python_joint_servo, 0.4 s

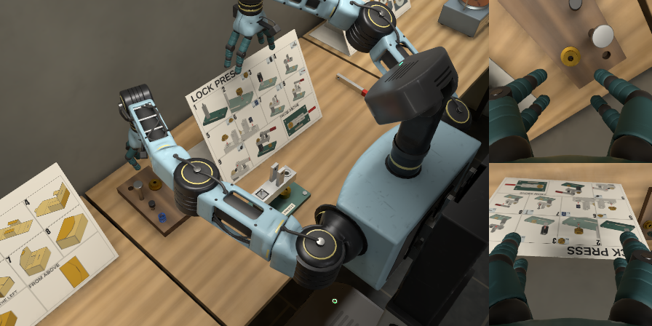R joints 114 14 -91 51 105 -109 -51, 563 -119 336, 0 0 -100, 0 100 0, 112, tips 19 -66 131, 19 66 131, -19 66 131, -19 -66 131. L joints 92 15 -98 36 97 -87 -110, 640 193 119, 0 0 -100, 66 75 0, 54, tips 19 35 131, 19 -35 131, -19 -35 131, -19 35 131. Torso joints 654. Base. Camera -129 648 1156, 43 -46 -78, -73 -68 0
right.servo_j([1.993, 0.250, -1.581, 0.884, 1.833, -1.898, -0.896])
right.gripper.move(0.112)
right.move_thumb(0.019, -0.066, 0.131)
right.move_index(0.019, 0.066, 0.131)
right.move_middle(-0.019, 0.066, 0.131)
right.move_ring(-0.019, -0.066, 0.131)
left.servo_j([1.613, 0.255, -1.702, 0.633, 1.692, -1.526, -1.919])
left.gripper.move(0.054)
left.move_thumb(0.019, 0.035, 0.131)
left.move_index(0.019, -0.035, 0.131)
left.move_middle(-0.019, -0.035, 0.131)
left.move_ring(-0.019, 0.035, 0.131)
torso.move(0.654)
base.move(0.000, 0.000, 0.000)

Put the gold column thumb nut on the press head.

right.servo_j([1.993, 0.249, -1.582, 0.882, 1.833, -1.899, -0.897])
left.servo_j([1.584, 0.241, -1.702, 0.609, 1.684, -1.502, -1.928])
left.gripper.move(0.044)
left.move_thumb(0.019, 0.030, 0.131)
left.move_index(0.019, -0.030, 0.131)
left.move_middle(-0.019, -0.030, 0.131)
left.move_ring(-0.019, 0.030, 0.131)
